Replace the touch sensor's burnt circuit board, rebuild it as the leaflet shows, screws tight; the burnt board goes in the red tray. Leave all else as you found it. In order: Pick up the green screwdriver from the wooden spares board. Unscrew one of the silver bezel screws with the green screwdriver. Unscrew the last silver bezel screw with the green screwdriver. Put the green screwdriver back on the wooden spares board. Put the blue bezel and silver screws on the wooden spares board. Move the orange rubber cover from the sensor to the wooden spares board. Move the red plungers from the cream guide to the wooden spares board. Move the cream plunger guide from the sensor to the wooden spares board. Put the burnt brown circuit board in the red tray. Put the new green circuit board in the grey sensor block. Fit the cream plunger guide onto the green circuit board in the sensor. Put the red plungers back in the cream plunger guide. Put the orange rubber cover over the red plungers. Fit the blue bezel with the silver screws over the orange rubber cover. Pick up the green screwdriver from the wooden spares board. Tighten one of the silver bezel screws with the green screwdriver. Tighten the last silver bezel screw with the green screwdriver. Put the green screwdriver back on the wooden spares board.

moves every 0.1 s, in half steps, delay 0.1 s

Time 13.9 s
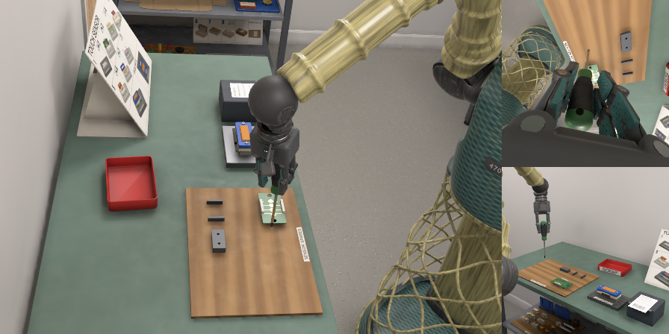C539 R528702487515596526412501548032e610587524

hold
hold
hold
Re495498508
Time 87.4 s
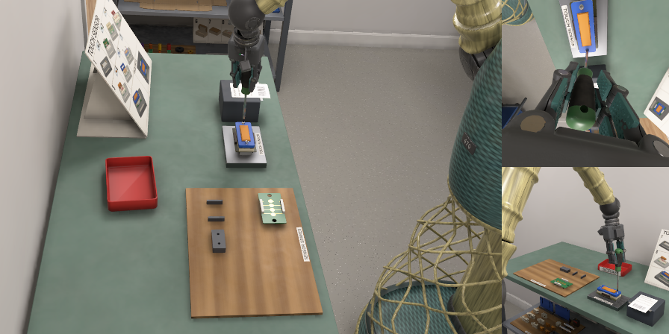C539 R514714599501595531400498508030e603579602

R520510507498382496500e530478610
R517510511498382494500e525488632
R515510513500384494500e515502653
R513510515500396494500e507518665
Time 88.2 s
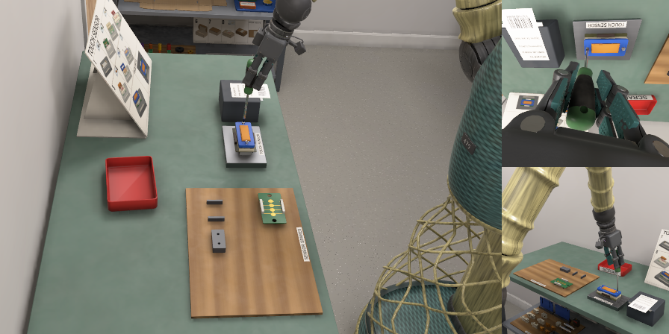C539 R519714603469595501495500400030e612584661

R501512518500420496500e487596653
R497512516502420496500e484606639
R493512512504420496500e480610619
R491512511502420498500
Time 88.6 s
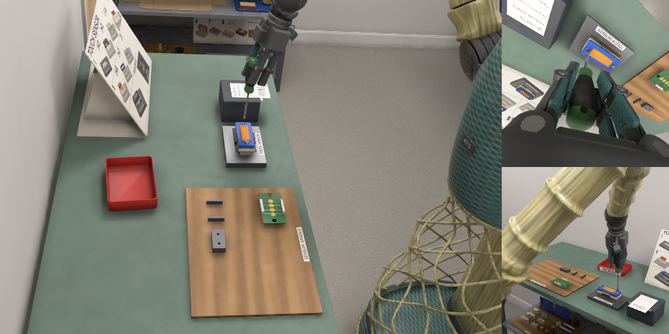C539 R519714607474595484553500415030e610605692

R489512507502418498500
R487512509500416500500
R490512505500414502500e467586542
R488512503500412502500e462574525
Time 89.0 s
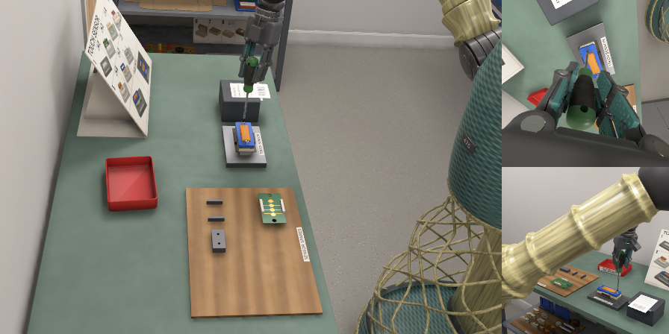C539 R517714608488596474589499455030e606620702

R486512501500412502500
R486512497500412502500
R486512495500408502500
R487512491500404502500e444530470
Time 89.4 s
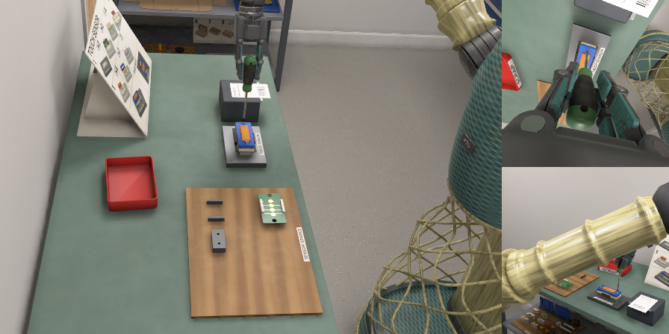C539 R513714609509596472596500528030e595633702

R489512489500400502500
R489512487498398500500
R491512485498394500500
R497510484498390502500e449512452
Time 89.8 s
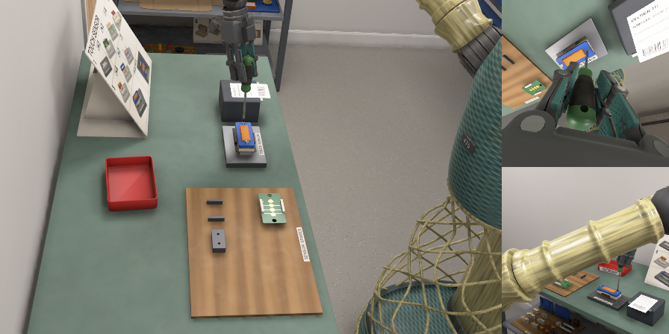C539 R510714607526596486550499587030e583635692

R501510482498386502500e455512455
R503510482498386500500e463508459
R505510484498402498500e472506468
R507510486500424498500e483506481
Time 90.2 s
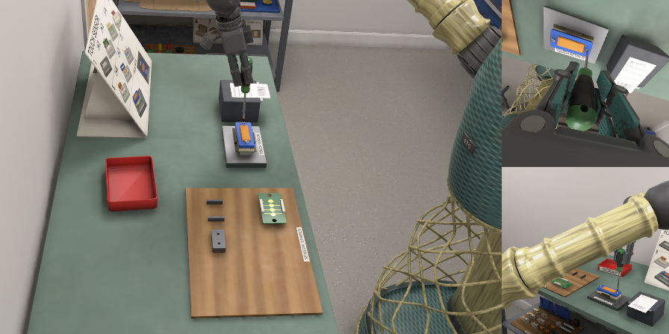C539 R510714604528596507478499598030e577636685

R506510494498456498500e492506493
hold
hold
hold
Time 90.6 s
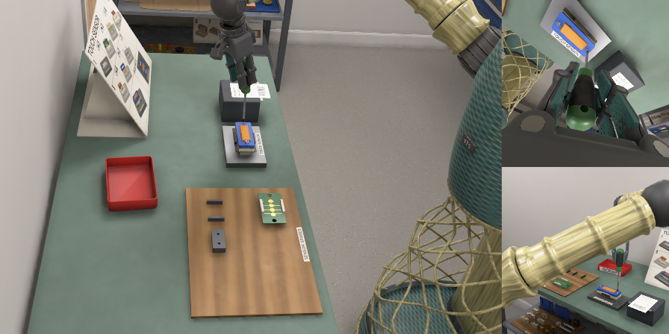C539 R510714602523596516445499583030e575636682

R504496498500504498500
R504482500500514498500
R501474508498538498500
R495476514498562498500
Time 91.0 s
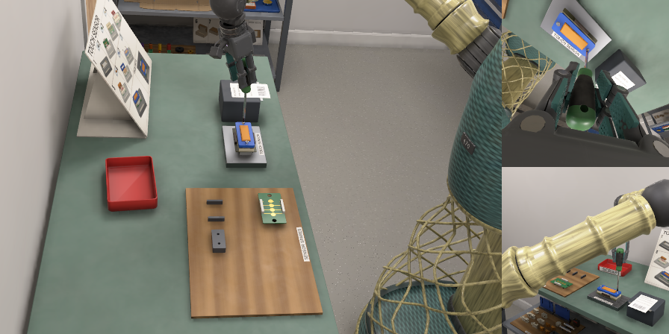C539 R511712602524596516449499586030e575635682

R495488516500588498500e522502530
R501498516500606500500e531504542
R505500518500612500500e543500551
R511496517500612500500e550496554
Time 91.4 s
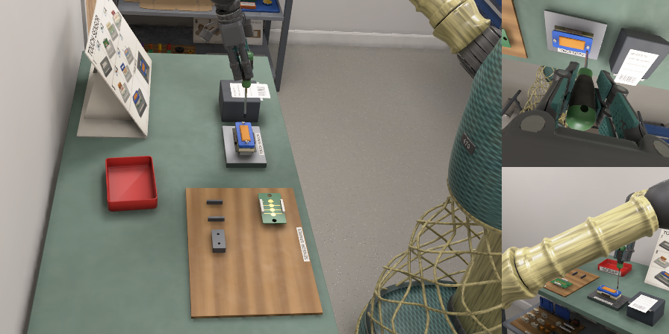C539 R510710606529596494520500598030e583635691

R513496511500606500500e555494552
R514498507500602500500e557492548
R514498507500598500500e555488542
R516498503500594500500e554482536
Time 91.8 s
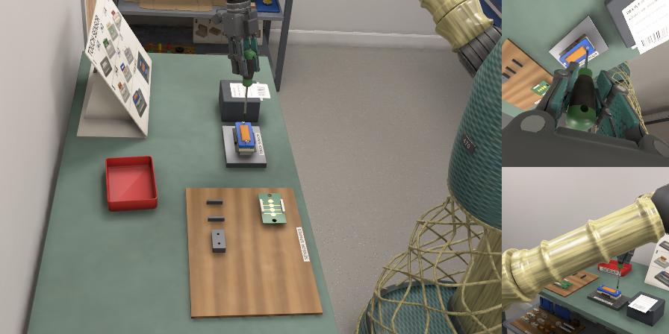C539 R512710608518596477580500561030e592633700

R518498501500594500500e550476526
R514498497500592498500e547466513
R512496495500588498500e542454499
R515498491502588500500e537438483
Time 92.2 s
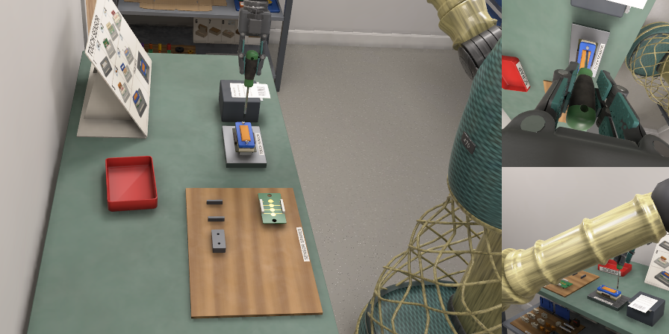C539 R516709609496595470599500485030e605625705

R515498489502588500500e533424464
R513496489500586500500e528410444
R507496488500584498500e521402423
R505498486502584498500e515396401
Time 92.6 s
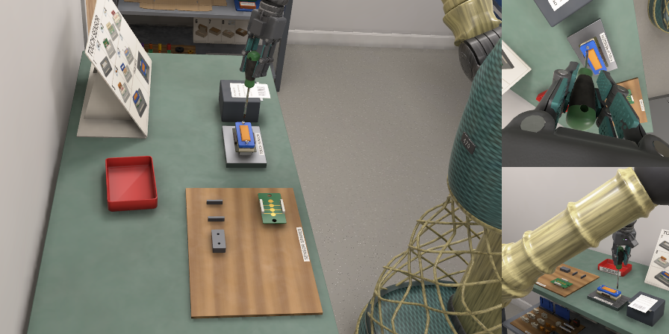C539 R518709607479595479569500428030e612606694

R505498486502584498500e510396380
R505496484502582500500e509400366
R503496486500582500500e506410356
R499498488500584500500e500424350
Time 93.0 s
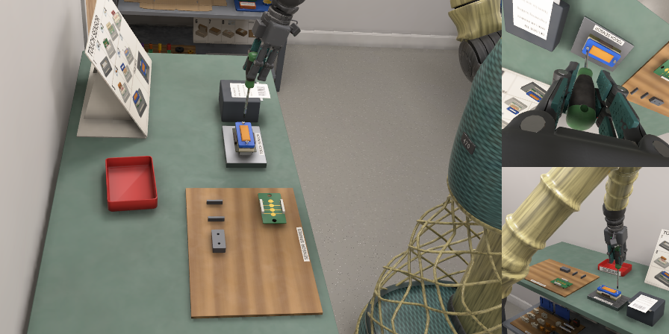C539 R519709604471596496513500401030e614585666

R497498488500586500500e495442347
R495500484502588500500e490458349
R491498483502596500500e484474349
R489498489500608500500e478488348
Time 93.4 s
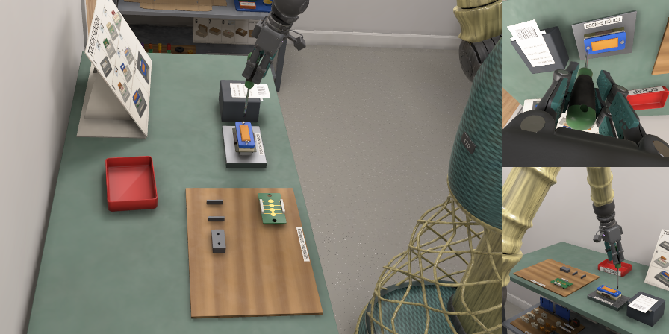C539 R519709602474596512457500410030e613576641

R485498491500614500500e471502362
R482498495500614500500e464516381
R480500499500616498500e459526401
R480500503500616498500e455532421
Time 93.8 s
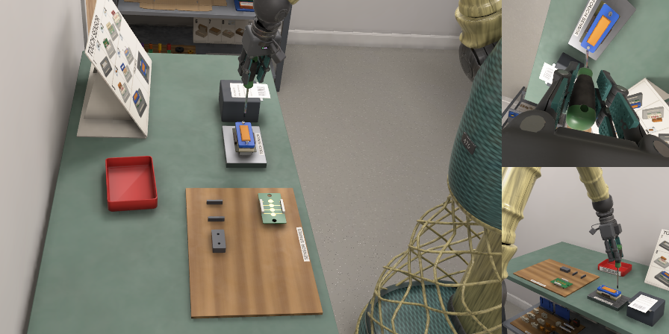C539 R515709600492596528404500473030e608576611

R484500505502614500500e458532439
R485500509502614500500e461532455
R489498513500602500500e466528472
R491498513500584500500e475520484
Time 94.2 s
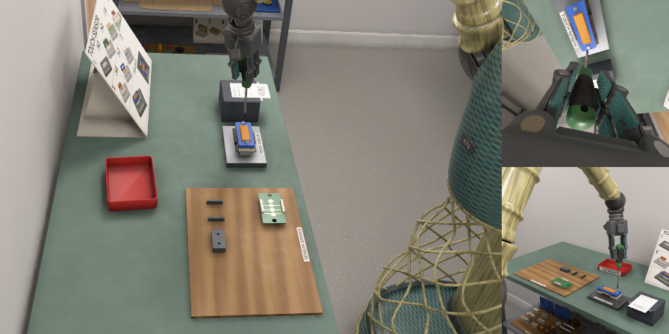C539 R511709601519596522425500566030e597585596

R495500510500554500500e485512491
R500500504500522500500e494504498
hold
hold
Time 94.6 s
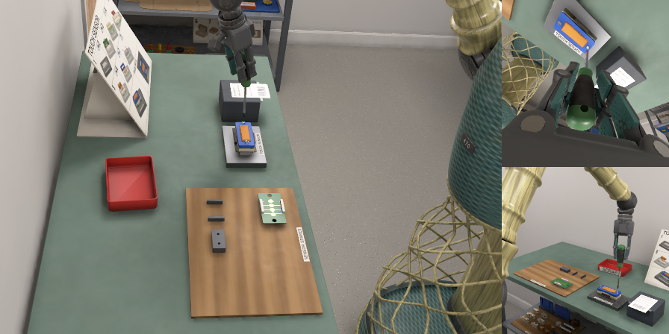C539 R510709603526596514450501587030e595586595

R500502500
R500512500
R500522498
R500524498
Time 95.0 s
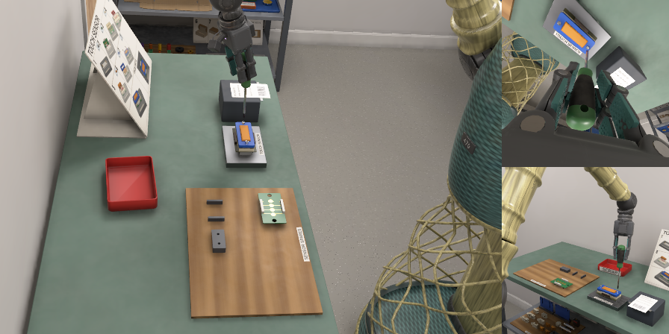C539 R510711603526596514450501587030e594587595

R500520496502494500500
R504512494502470502500e504498504
R509508493500442502500
R509508493498416500500
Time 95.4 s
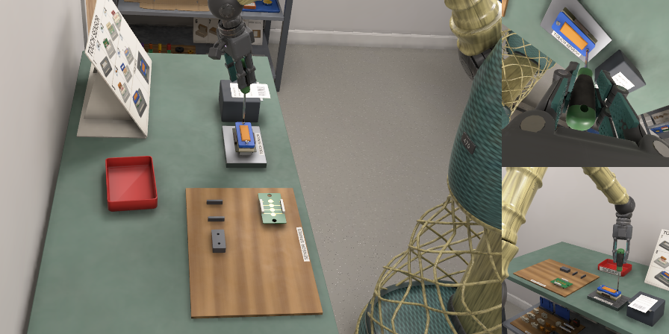C539 R510714602524595518442499581030e593587594

R511510493498396498500e528474532
R515510493498386498500e535468549
R520510497498386500500e538468565
R520510501498386498500e536472585
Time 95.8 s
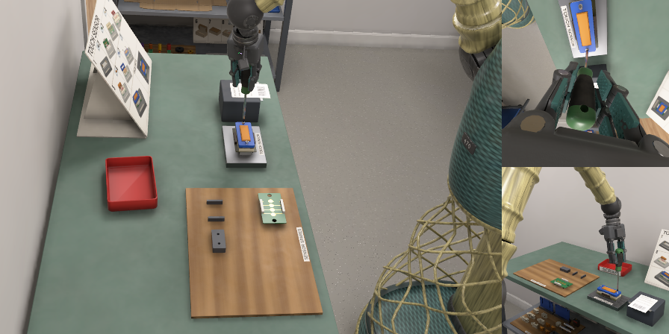C539 R513714600506595530402499521030e600582599

R520510505498386496500e529478604
R517510509498386494500e524488624
R517510513498386494500e518500644
R513510513500394494500e509516655
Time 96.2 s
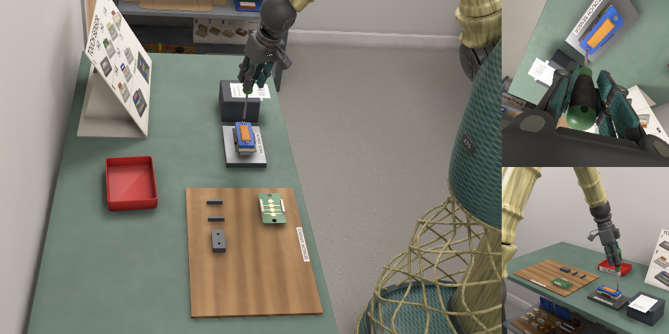C539 R517714601477595522428499431030e611575625

R509510517500404494500e503532665
R507510517500412494500e499548666
R503510518500418494500e493562662
R503512516502418496500e491576658
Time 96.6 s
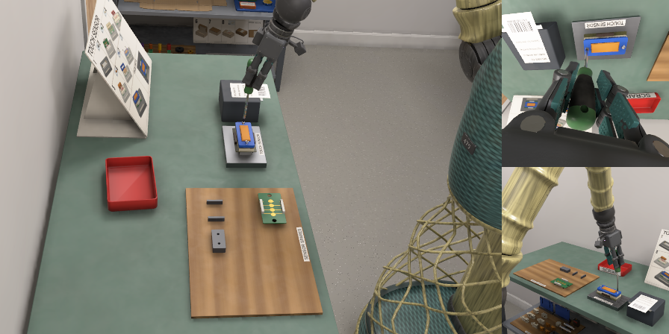C539 R519714603469595505483499402030e612580651

R499512516502420496500e490590650
R497512516502422496500e487600637
R493512514502422496500e484606621
R493512514502418498500e481606601
